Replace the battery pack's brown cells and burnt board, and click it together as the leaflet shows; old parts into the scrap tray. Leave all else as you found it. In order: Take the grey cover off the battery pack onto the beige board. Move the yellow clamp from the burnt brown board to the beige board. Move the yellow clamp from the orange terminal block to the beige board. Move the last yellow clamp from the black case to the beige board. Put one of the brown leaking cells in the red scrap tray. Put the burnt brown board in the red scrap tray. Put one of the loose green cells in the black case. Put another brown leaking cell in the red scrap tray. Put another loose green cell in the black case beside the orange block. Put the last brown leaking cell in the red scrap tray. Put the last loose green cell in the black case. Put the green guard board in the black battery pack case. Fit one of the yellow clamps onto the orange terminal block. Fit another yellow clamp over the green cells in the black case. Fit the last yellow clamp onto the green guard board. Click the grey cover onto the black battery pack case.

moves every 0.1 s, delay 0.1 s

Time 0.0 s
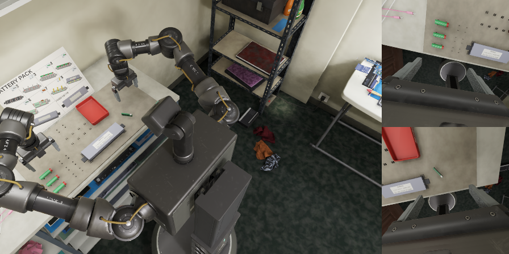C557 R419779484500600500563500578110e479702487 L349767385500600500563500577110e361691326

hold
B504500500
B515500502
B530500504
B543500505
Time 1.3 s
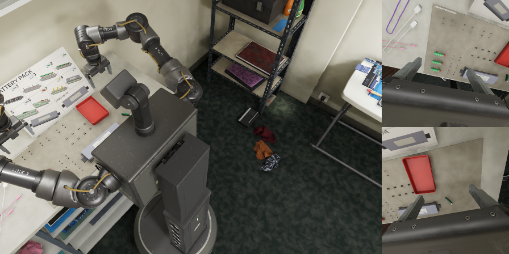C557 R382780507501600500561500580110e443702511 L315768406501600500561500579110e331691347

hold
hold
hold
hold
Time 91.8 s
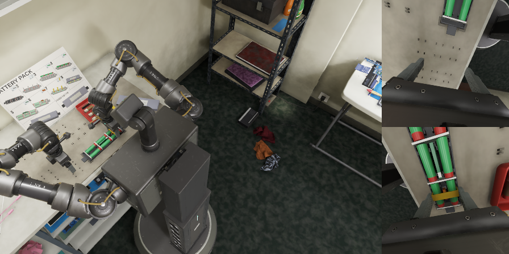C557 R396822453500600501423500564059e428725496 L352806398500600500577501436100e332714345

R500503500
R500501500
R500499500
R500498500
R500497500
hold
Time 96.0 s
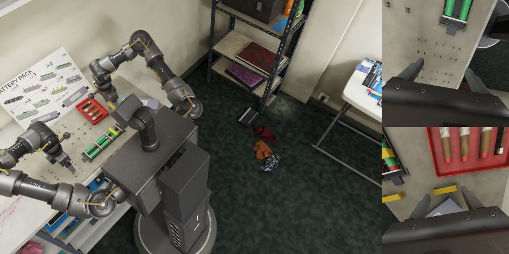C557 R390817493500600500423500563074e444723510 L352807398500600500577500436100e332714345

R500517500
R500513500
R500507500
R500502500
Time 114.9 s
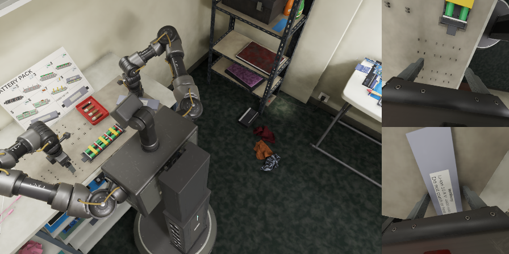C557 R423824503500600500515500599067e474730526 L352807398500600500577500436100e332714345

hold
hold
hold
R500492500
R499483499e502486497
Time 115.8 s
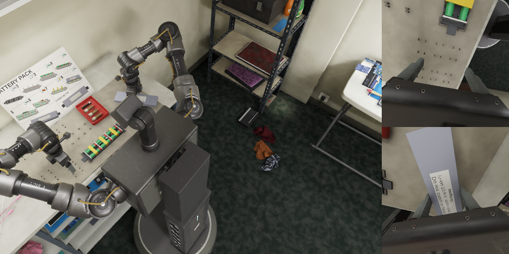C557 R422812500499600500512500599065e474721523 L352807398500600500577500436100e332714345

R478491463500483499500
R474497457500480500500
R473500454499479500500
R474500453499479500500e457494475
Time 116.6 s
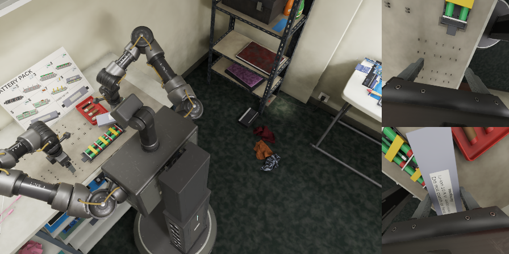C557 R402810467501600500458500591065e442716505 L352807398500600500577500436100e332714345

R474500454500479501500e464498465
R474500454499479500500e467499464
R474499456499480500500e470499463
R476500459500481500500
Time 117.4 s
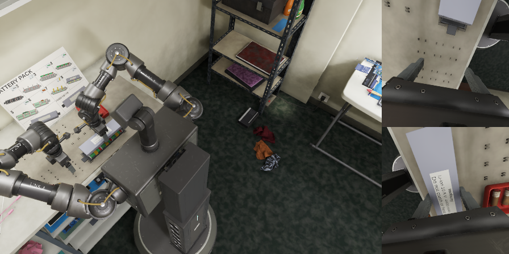C557 R385813439500600500423500563065e421718482 L352807398500600500577500436100e332714345

R500512500
hold
hold
hold
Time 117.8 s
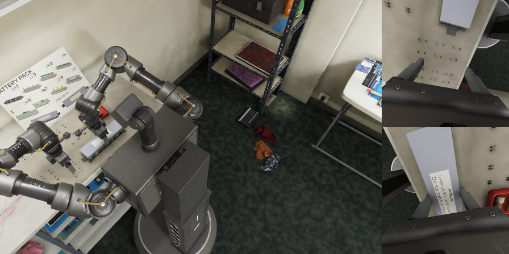C557 R385816439500600500422500563065e420720482 L352807398500600500577500436100e332714345

hold
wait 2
R500504500
R500508501
R500512501
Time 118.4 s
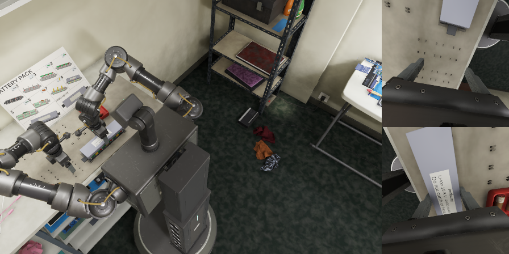C557 R385817439500600500422500563065e419721482 L352807398500600500577500436100e332714345

R500513501
R500512500
R500510500
R500506500
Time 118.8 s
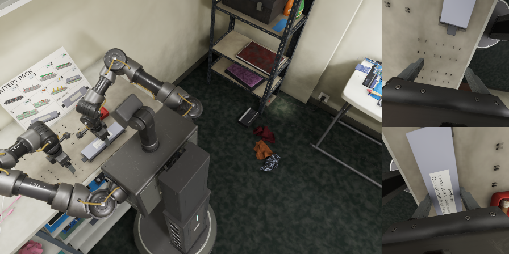C557 R385822439500600500422500563065e418725482 L352806398500600500577500436100e332714345

R500505500
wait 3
R500503500
R500501500
R500499500
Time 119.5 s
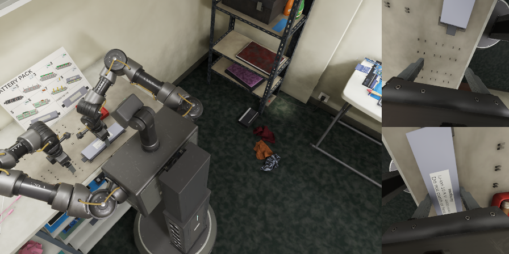C557 R385822439500600500422500563065e418725482 L352807398500600500577501436100e332714345

R500497500
hold
hold
hold
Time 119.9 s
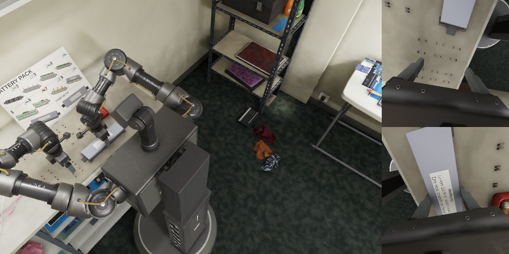C557 R385822439500600500422500563065e418724482 L352807398500600500577500436100e332714345

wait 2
R500501500
R500502500500500501514
R500502500500500500511
R500501500500500500500
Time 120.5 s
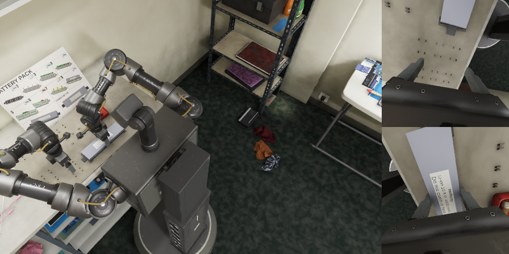C557 R385822439500600500422500563065e418725482 L352806398500600500577500436100e332714345

R501501500
hold
hold
R500500500
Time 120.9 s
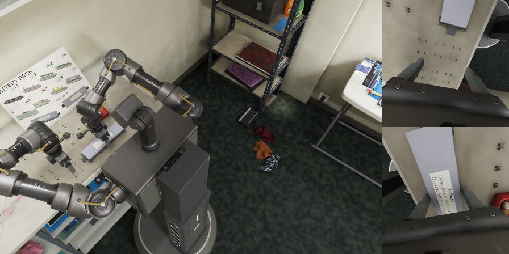C557 R385822439500600500422500563076e418725482 L352807398500600500577500436100e332714345

hold
hold
R500492500e502491498
R501482500
R502466502
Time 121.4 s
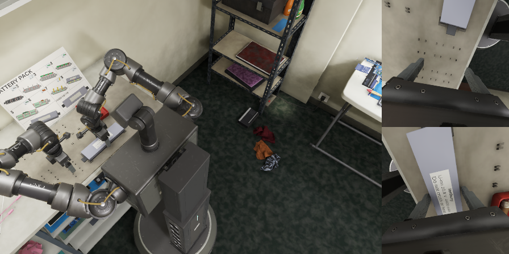C557 R385819439500600500422500563076e419722482 L352807399500600500577500436100e332714345

R505455505500500500534
R512450515
R520453524e534466521
R527463533e539472528
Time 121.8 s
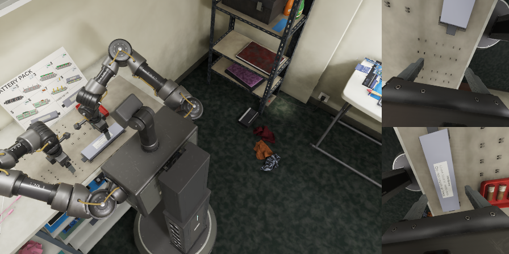C557 R389801444500600500422499563106e429709487 L352807398500600500577500436100e332714345

R529473536e539479530
R524482530e532487525
R516489521500501499500e522492517
R507495510
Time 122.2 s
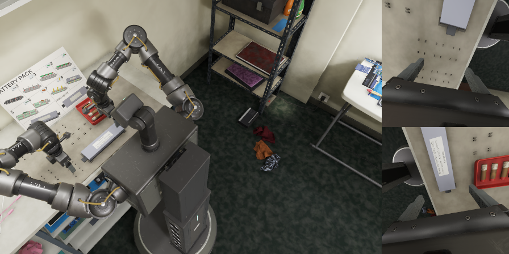C557 R399793456499600500422500563110e442703496 L352806399500600500577500436100e332714345

hold
R500500500500500500500
hold
hold
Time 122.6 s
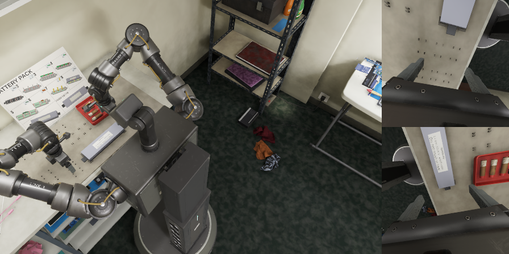C557 R399793456500600500423500563110e442703497 L352807398500600500577500436100e332714345

hold
hold
hold
hold
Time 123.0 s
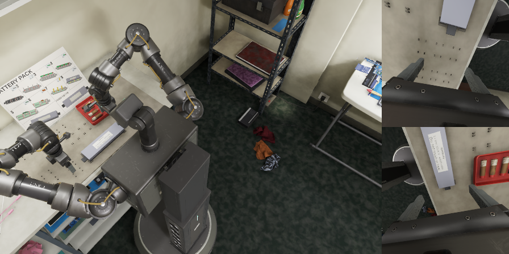C557 R399793456500600500423500563110e442703497 L352807398500600500577500436100e332714345

hold
hold
hold
hold
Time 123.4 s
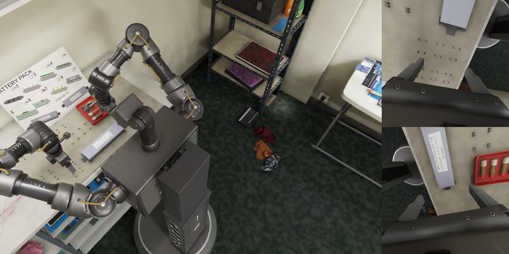C557 R399793456500600500423500563110e442703497 L352807398500600500577500436100e332714345

hold
hold
hold
hold
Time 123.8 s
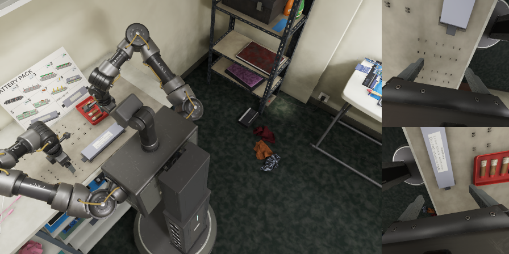C557 R399793456500600500423500563110e442703497 L352807398500600500577500436100e332714345

done
